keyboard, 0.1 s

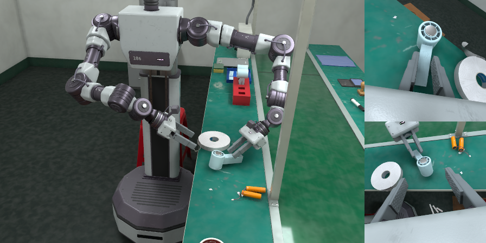R 42 685 1101, 83 56 1, 5 -6 -100, 83. L 196 768 1129, -77 55 -33, -39 0 92, 26. Camera 1562, 0 48 88, 100 -1 0

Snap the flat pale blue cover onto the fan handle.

L> z9
